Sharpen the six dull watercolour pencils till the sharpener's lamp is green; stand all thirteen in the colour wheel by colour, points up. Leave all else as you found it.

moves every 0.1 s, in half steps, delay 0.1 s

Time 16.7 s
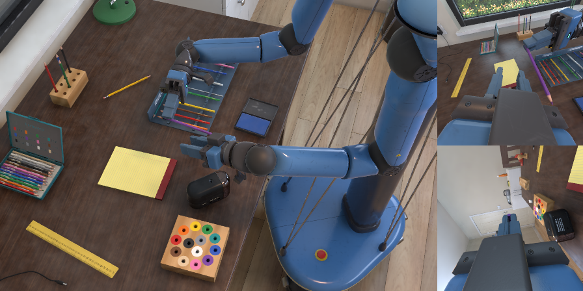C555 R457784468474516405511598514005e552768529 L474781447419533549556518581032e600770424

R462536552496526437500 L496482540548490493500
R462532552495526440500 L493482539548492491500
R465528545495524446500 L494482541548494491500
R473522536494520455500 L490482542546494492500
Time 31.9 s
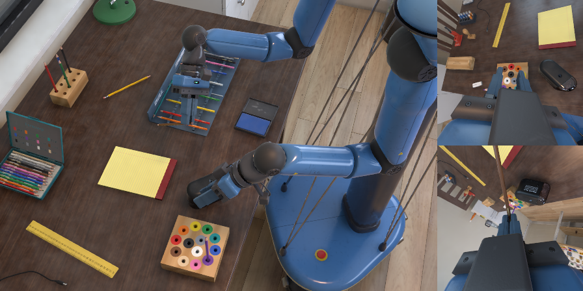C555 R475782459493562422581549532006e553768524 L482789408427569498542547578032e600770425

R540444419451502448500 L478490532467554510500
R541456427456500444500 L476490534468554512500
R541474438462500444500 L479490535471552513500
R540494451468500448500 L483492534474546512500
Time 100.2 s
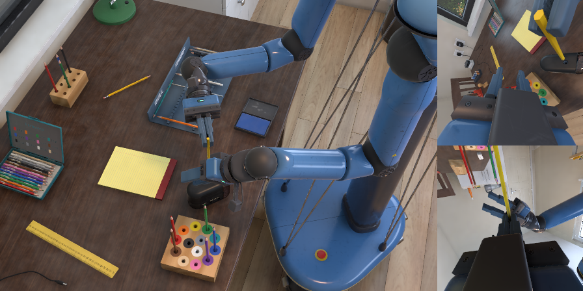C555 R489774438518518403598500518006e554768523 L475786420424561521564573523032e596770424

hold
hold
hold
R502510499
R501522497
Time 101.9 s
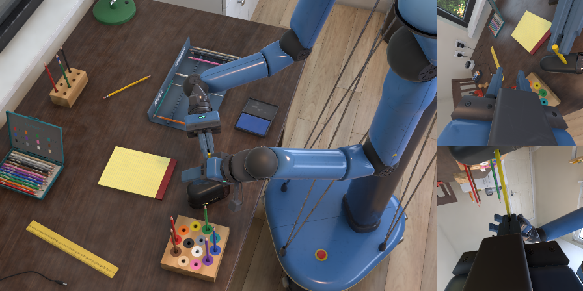C555 R489791438518517403598500518006e552767522 L476785420424561521564573523032e596770424

hold
hold
hold
hold
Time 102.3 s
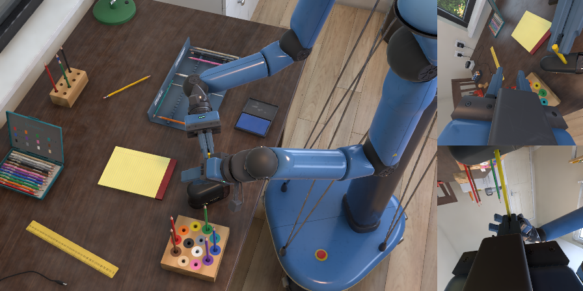C555 R489791438518517403598500518006e552767522 L476785420424561521564573523032e596770424

hold
hold
hold
hold
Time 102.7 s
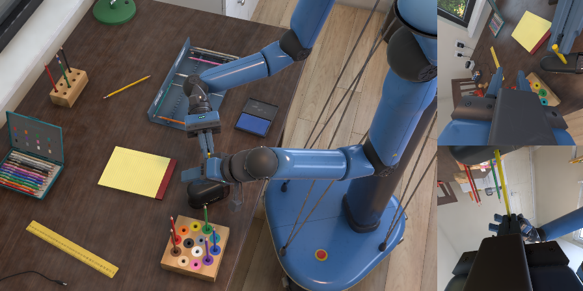C555 R489791438518517403598500518006e552767522 L476785420424561521564573523032e596770424

hold
hold
hold
hold
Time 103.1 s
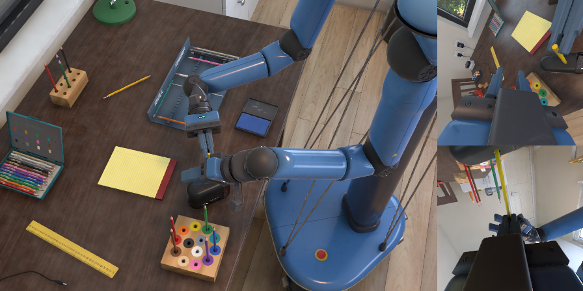C555 R489791438518517403598500518006e552767522 L476785420424561521564573523032e596770424

hold
hold
hold
hold
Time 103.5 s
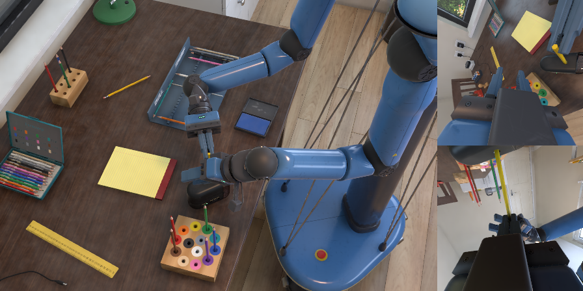C555 R489791438518517403598500518006e552767522 L476785420424561521564573523032e596770424

hold
R500490500 L497500503501498497500
R500476500 L496502506506498493500
R500456500 L493504511511496490500
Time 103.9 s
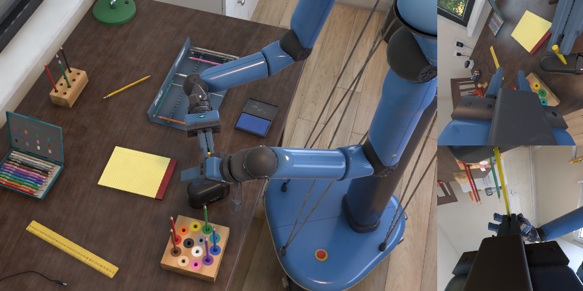C555 R489789438518518403598500518006e553767522 L475786420425562522566571525032e594770424

R501442502500500504500 L490506514515494484500
R501438504499496515500 L488508519521490477500
R498442505498492530500 L485510523528488473500
R495462508496488548500 L482512526529486468500
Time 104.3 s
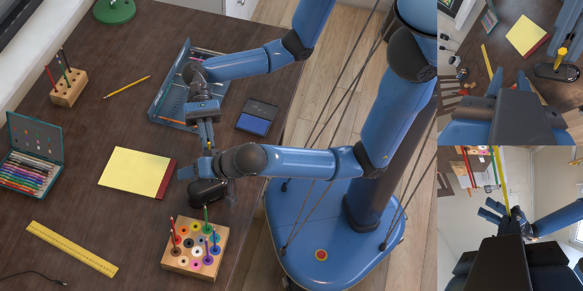C555 R489776438518520404597512520006e554768523 L472787424434570527574554540032e586770422

R496482512495484562500 L481512528530482466500
R495498517496482565500 L483512528529482464500
R495508521496480565500 L484512525527482464500
R494520525498480565500 L484510525525480465500
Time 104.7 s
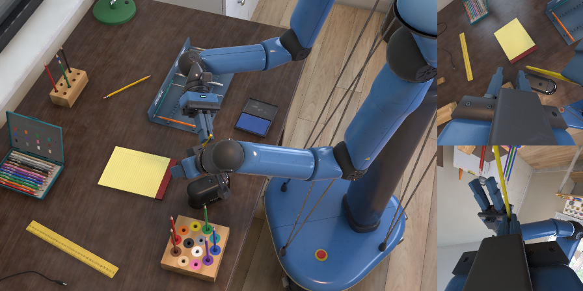C555 R488775442519526406576556531006e552767523 L468790431449579536577523559032e573768421

R495528532498480565500 L484508527527480462500
R495536538500480564500 L484506527527480462500
R494542543502480563500 L484506525525480463500
R493548545504480563500 L486504525522480462500
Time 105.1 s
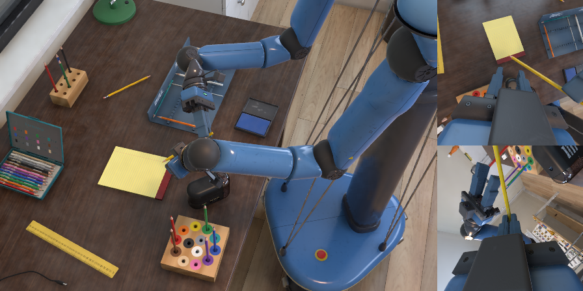C555 R486783450518536408536584540006e553768524 L465792436466583545568489572032e561764420

R496552546504480563500 L488502526522480462500
R497552550506478562500 L488502526522478462500
R496552553508478561500 L490502525522478460500
R491552550510476560500 L491498522522480460500
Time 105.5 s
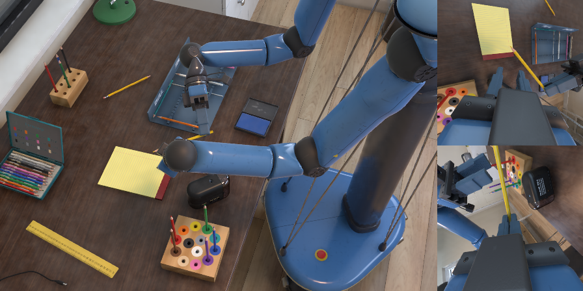C555 R485796463512548413481587546006e556768527 L462793443485581556544455577032e550759419

R488554549511474560500 L491496522522480460500
R485550546511472560500 L493494522522480460500
R484544542513470559500 L495494521520482461500
R483534536513472553500 L495492521519482459500
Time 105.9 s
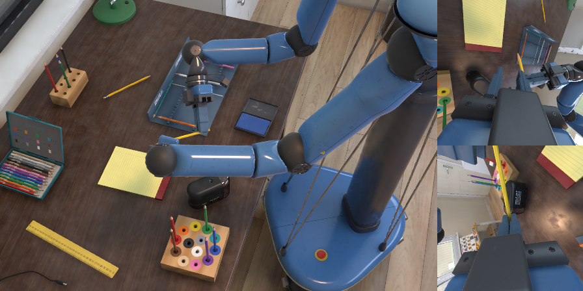C555 R482805472507559419441567544006e558769528 L460792447499575566519435574032e540753417

R483524530512476545500 L496492525519482459500
R486516520509484531500 L500496530517482464500
R492508512507490519500 L502502533512486470500
R498504505 L502512533506492483500
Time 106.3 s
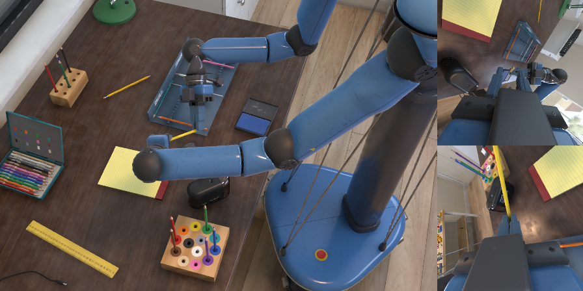C555 R479809477502566425420546539006e558769528 L460791454510565576489425565032e534748417

R501500502501498502500 L503522531
L505520524502500499500
L502512516
L500506506
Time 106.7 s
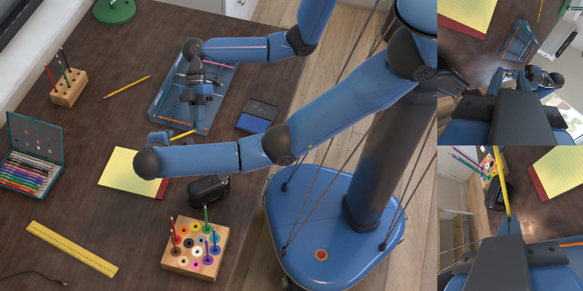C555 R479809477502566425420546538006e558769528 L461795459511564576487425565032e533748419

hold
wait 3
L502500499500500500468
hold
R500500500 L500498500
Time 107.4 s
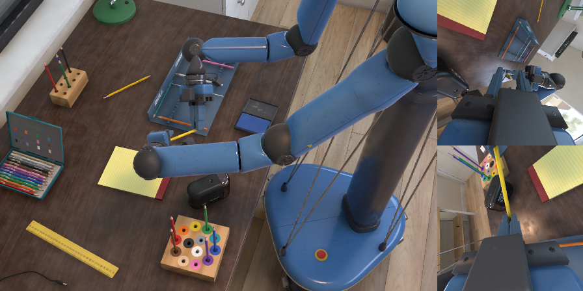C555 R479809477502566425420546538006e557769528 L461795459511564576487425565032e533748419

hold
hold
hold
R500500500500500500515
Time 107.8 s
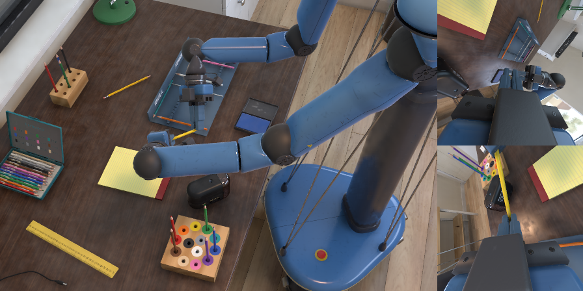C555 R479809477502566425420546538006e557769528 L460795459511564576488425565006e533748419

R500500500498500501511
hold
hold
hold
L500500500
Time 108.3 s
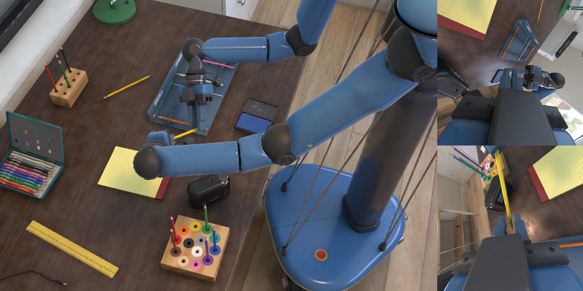C555 R479810477502565424420546538017e557769528 L461795459511564576487425565006e533748419

R500494506 L497498497498500501500
R499486515 L492492490496498501500
R499484539506508498500 L490484484488496502500
R498490571512520493500 L491476482477492506500
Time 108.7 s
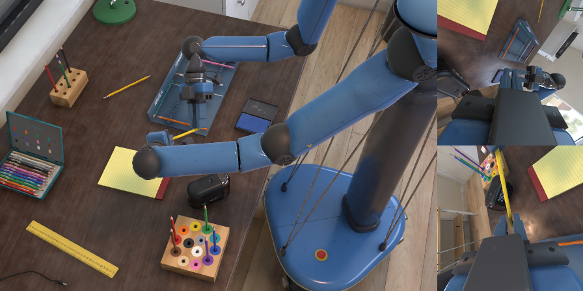C555 R479808479501566425420546539017e558769529 L459794458509566575487426566006e533748419

R503500599519530489500 L495466481466484511500
R512508619526538484500 L500454477459474515500
R519514627529544481500 L500452460458466520500
R524520630531548480500 L497462435458458520500
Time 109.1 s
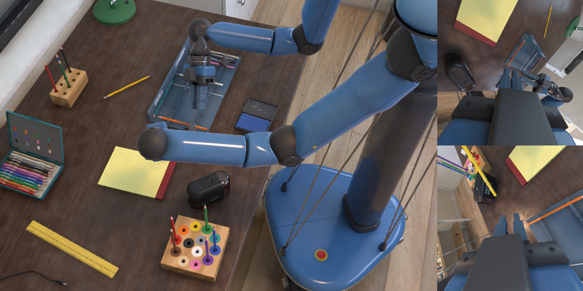C555 R480808502491577437438545564017e565770531 L458786452492583554482445582006e542755422

R529524626532550477500 L499474415462454518500
R530528623532550477500 L503482405465452519500
R532532620531550480500 L515488401462452518500
R535538619531550480500 L530494403459452517500
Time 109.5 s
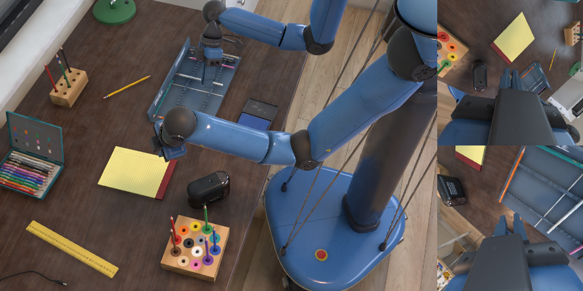C555 R488814533485592464479533592017e572770530 L459780430463591516455467583006e553761423

R539542618531550480500 L552506415458458513500
R544544618529550481500 L576522429458466507500
R545544609528546483500 L585532452460476502500
R542538595526538484500 L580538479468490495500
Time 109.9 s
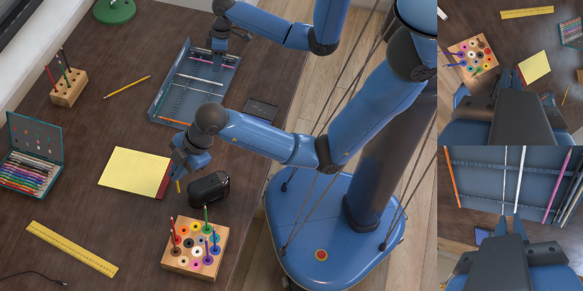C555 R497824558490599489517513598017e574770530 L474784415457588478436487576006e571767425

R536530574521530488500 L564536495478498491500
R524520549516520492500 L541526502486500492500
R513510525509510495500 L522514502493500494500
R503504509
